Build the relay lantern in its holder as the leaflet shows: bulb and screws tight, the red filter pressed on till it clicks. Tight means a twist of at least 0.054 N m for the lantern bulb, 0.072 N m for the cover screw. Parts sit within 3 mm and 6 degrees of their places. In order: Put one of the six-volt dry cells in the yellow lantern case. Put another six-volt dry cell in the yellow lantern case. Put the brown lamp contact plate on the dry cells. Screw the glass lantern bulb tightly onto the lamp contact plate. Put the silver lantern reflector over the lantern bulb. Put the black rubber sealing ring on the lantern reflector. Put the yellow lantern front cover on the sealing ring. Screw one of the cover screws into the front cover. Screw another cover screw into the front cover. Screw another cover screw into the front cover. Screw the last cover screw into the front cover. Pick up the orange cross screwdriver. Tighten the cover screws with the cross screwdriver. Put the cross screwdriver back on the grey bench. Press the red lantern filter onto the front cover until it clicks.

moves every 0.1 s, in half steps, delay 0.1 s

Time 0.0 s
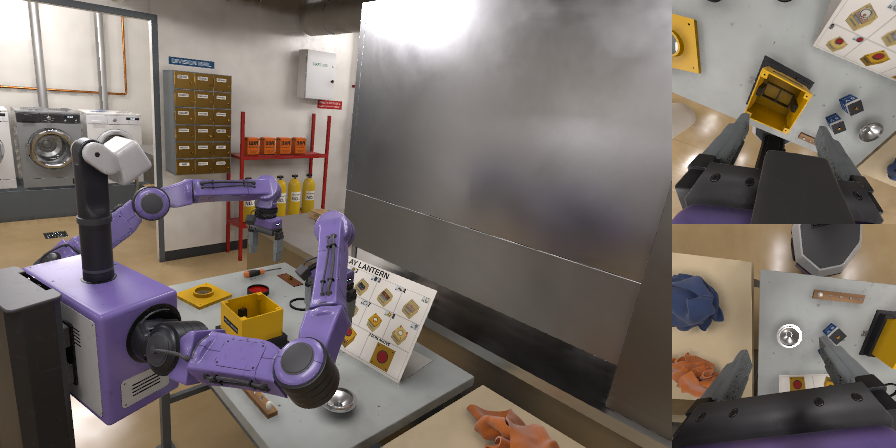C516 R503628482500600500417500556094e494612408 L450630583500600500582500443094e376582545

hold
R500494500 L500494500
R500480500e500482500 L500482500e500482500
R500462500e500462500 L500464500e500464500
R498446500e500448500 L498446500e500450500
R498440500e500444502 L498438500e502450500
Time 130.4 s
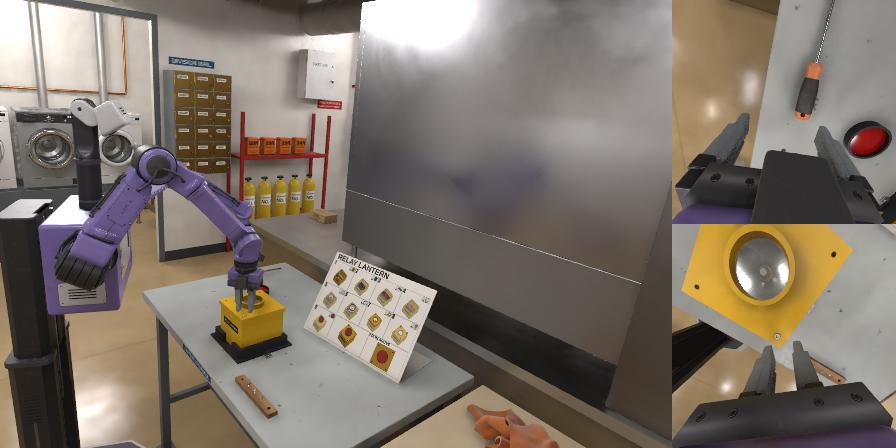C516 R441663551500600500600500497027e391550517 L407684712500600500568500427094e347586673

R526546413500386500500e558522413
R524546415500386500500e557528411
R522546415500386500500e551532408
R522546415500386500500e545538406
R524546415498388500500e539544404
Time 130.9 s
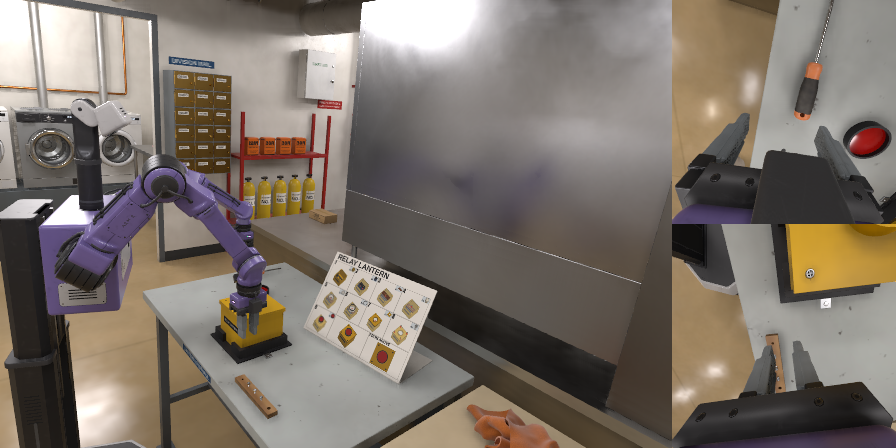C516 R447673532499600501566500575027e404555496 L407684712500600500568500427094e347586673

R524546417498390498500
R519550435500398498500
R512552453500412500500
R507536476500442500500
hold
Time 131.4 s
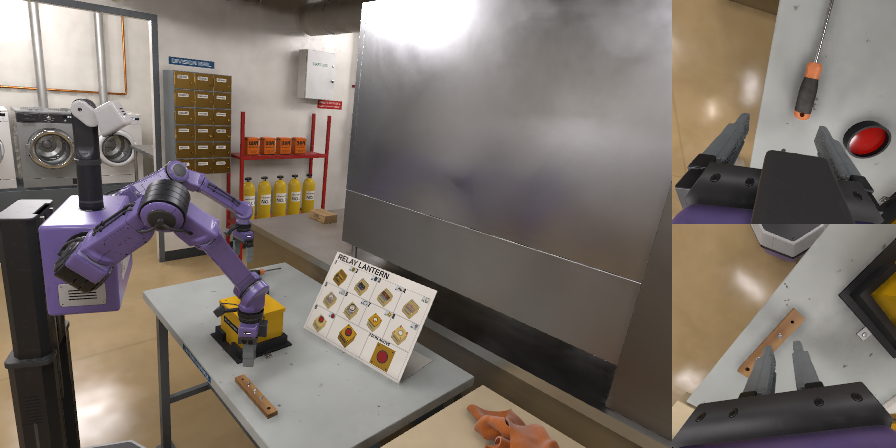C516 R451684515499600500490499600027e412566477 L407684712500600500568500427094e347586673

hold
hold
hold
hold
hold
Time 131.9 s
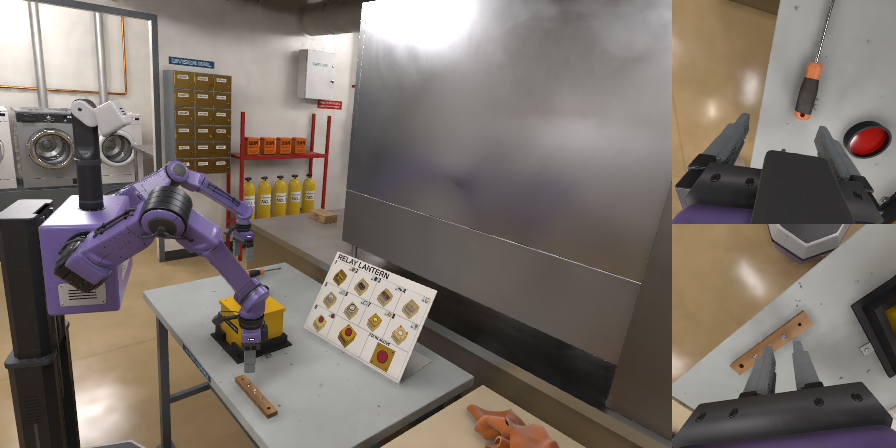C516 R452686514500600500478500598027e413568476 L407684712500600500568500427094e347586673

R500530500
R498556500
R498572500e533540524
R500564500e529536519
R500542500500500498500e517524511
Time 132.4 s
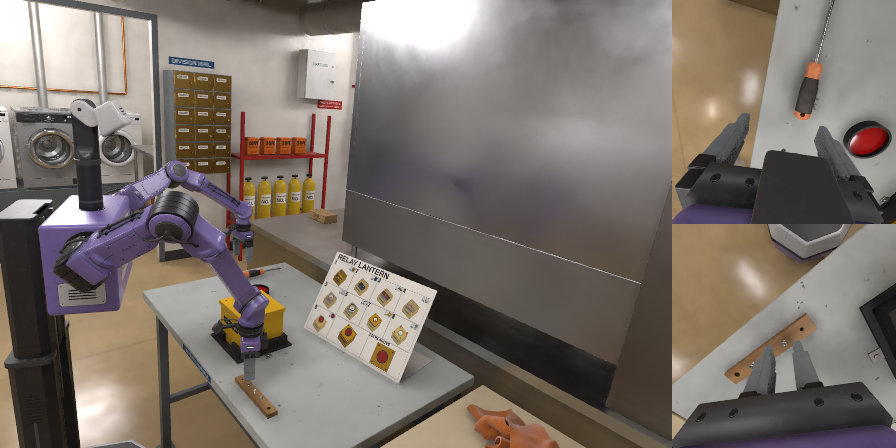C516 R452694514499600500479500598027e417572479 L407684712500600500568500427094e347586673

hold
R498504500
hold
hold
hold
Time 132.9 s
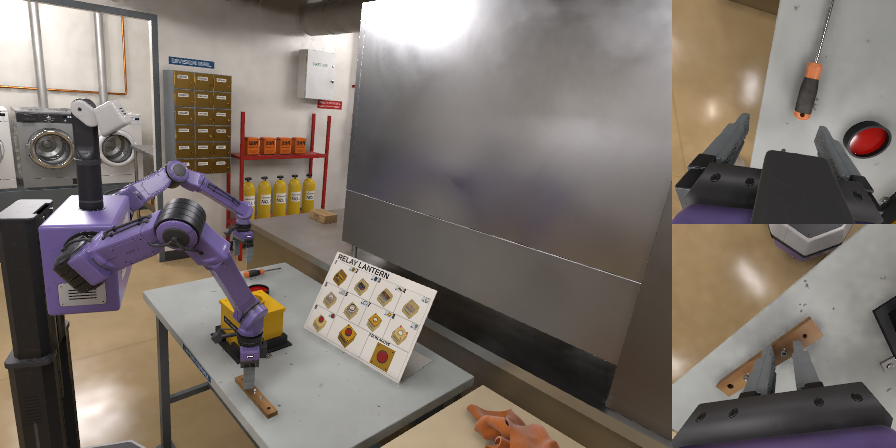C516 R452699514500600500479500598027e419575480 L407684712500600500568500427094e347586673

hold
R500500500500500500473
hold
hold
hold
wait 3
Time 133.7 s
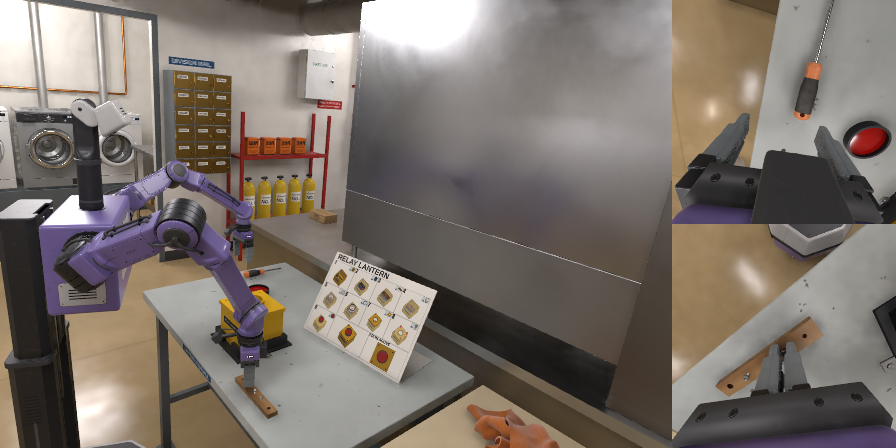C516 R452699514500600500479500598008e419575480 L407684712500600500568500427094e347586673

hold
R500482500500498500500
R500450500500494500500
R500420500500470500500
R498406502500434500500
R498404508500404502500e464484428
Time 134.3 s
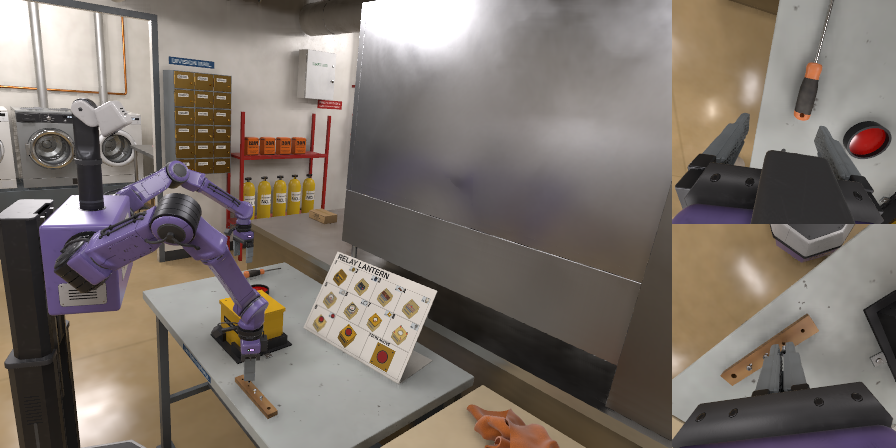C516 R452692515500600500473500596008e416571477 L407684712500600500568500427094e347586673

R497404518500388502500e469496432
R498408532500384502500e479502447
R498414548500382500500e490506469
R495422562498382500500e500508490
R494432572500382500500
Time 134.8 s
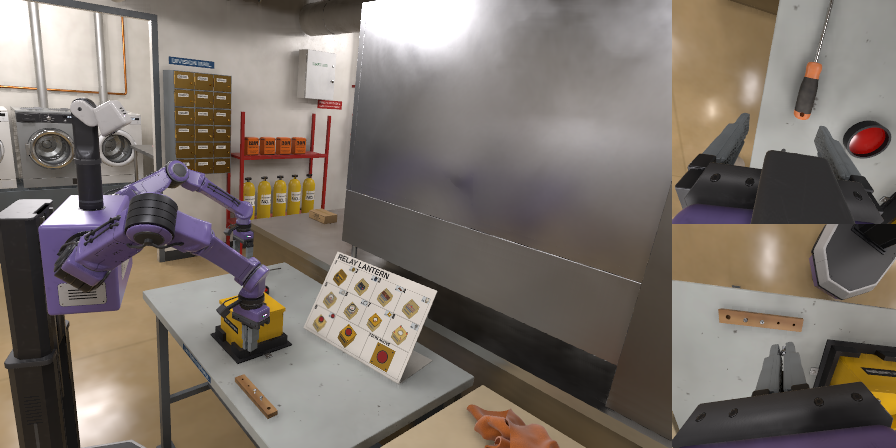C516 R451671519500600501412500547008e409569464 L407684712500600500568500427094e347586673

R494442580500382500500
R492452586500384500500
R492460590500384500500e530516542
R491468594502384500500e532522546
R491476596502384500500e535526552
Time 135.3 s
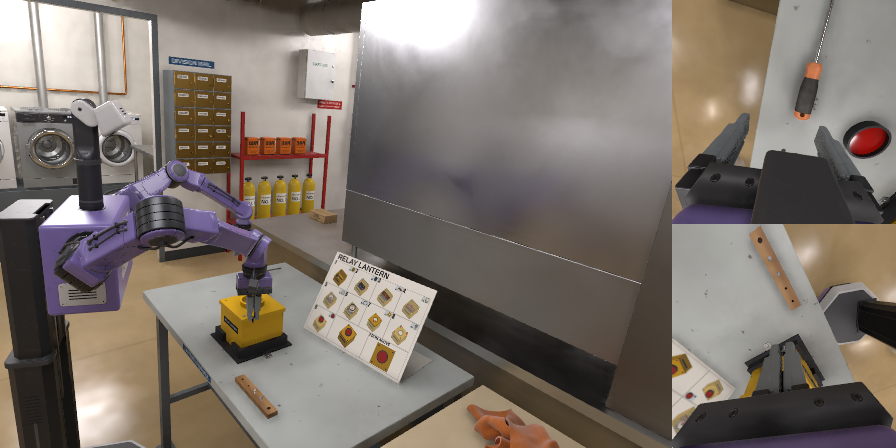C516 R450658537500600499409500458008e413570469 L407684712500600500568500427094e347586673

R491486598502384500500e535528560
R491494598502384500500e535532566
R491500600502384500500e533538570
R491502600502384500500e528540572
R491502600502384500500e524542575
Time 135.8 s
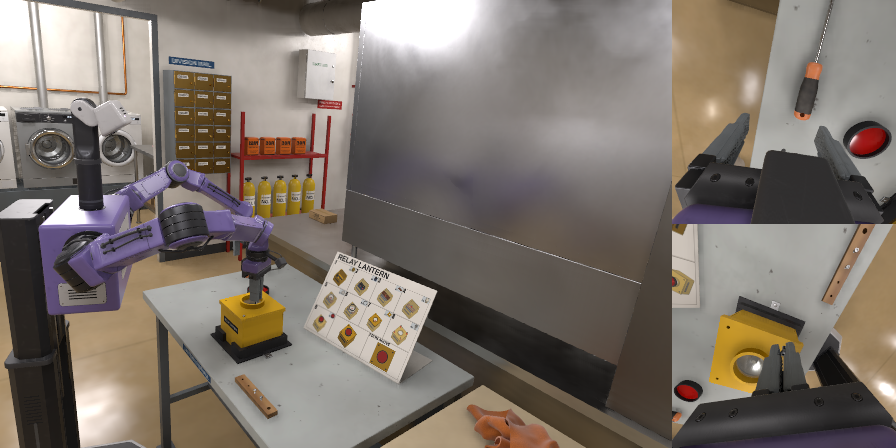C516 R448655559500600499477499403008e421577483 L407684712500600500568500427094e347586673

R491502598502386500500e520544577
R491504600502384498500e516548581
R491504600502384498500e510548583
R491504600502384498500e504550586
R491508598502384500500e496550586
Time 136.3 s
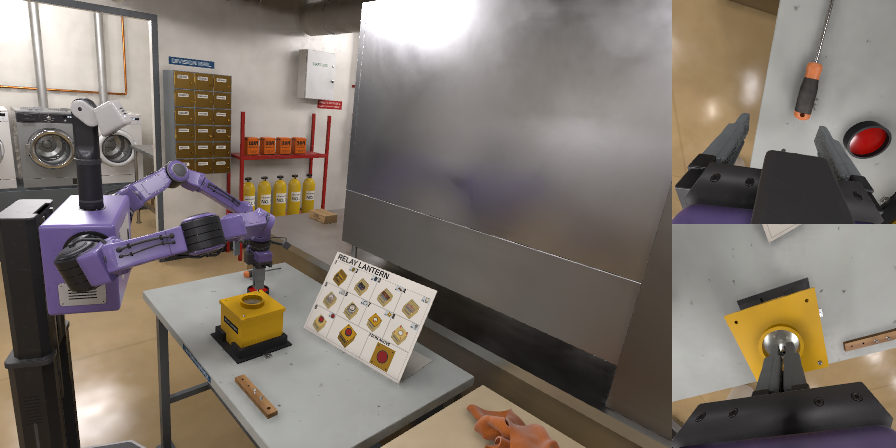C516 R446655581500600499562500422008e425587501 L407684712500600500568500427094e347586673

R491516594502384500500e490554586
R494532576502392500500e490560576
R496552548502408498500
R499552522502436498500
R500536506502466498500
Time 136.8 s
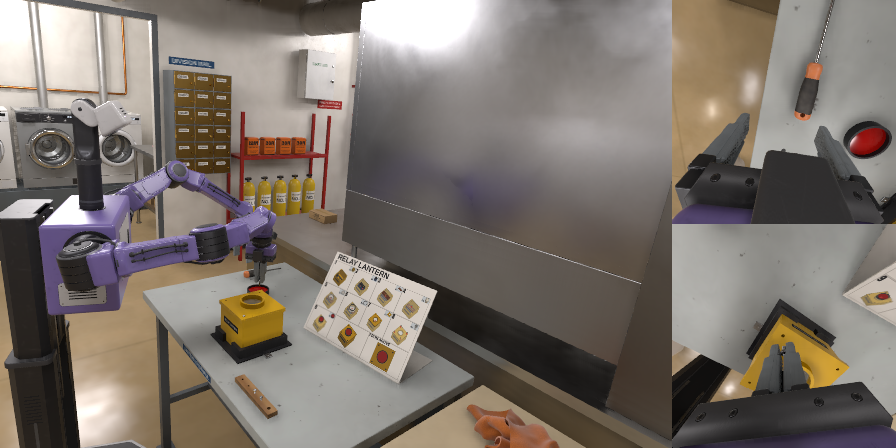C516 R444660600499600499600501495008e424599519 L407684712500600500568500427094e347586673

hold
hold
hold
hold
hold
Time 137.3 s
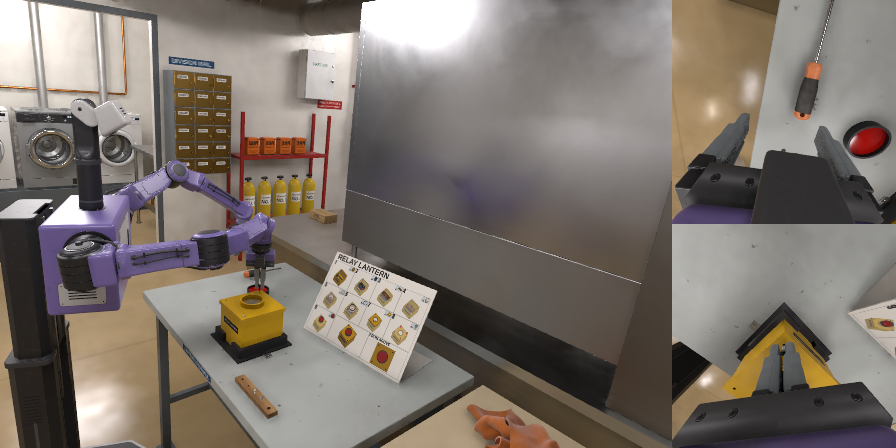C516 R444665601500600500600500510008e424603519 L407684712500600500568500427094e347586673

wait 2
R500502500
R500506500
R500510500
R500512498
R500514498
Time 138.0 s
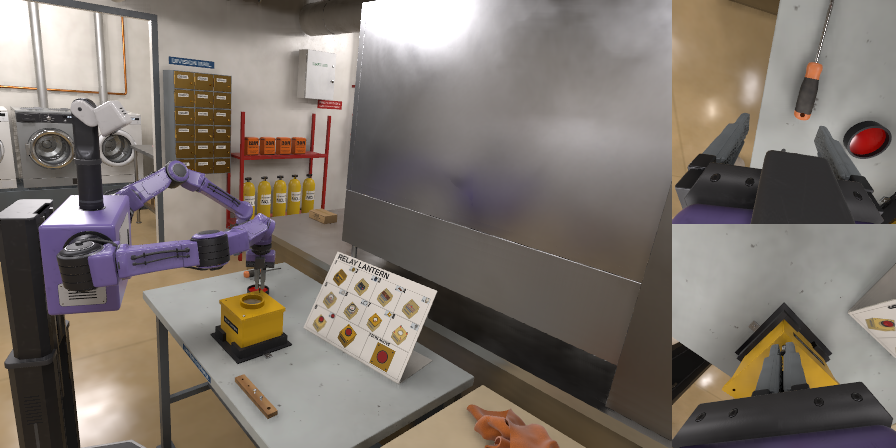C516 R444666601500600500600500510008e424603520 L407684712500600500568500427094e347586673

R500514498
R500514500
R500514500
R498512500
R500508500
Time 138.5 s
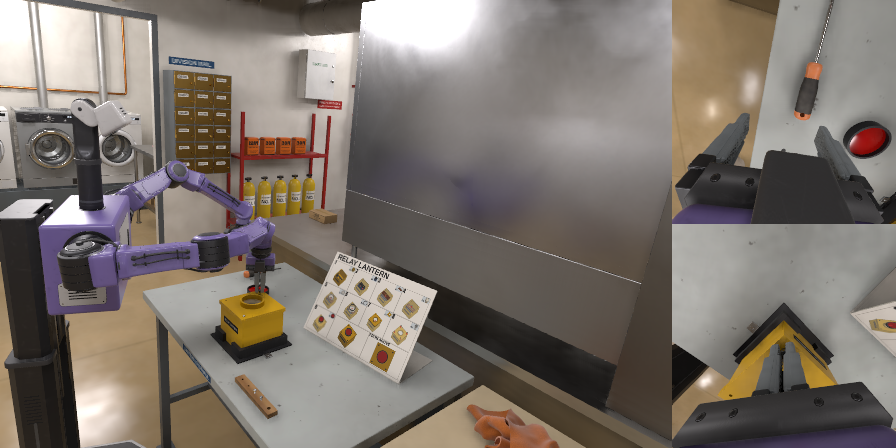C516 R444669601500600500600500510008e424604520 L407684712500600500568500427094e347586673

R500500500
hold
hold
hold
hold
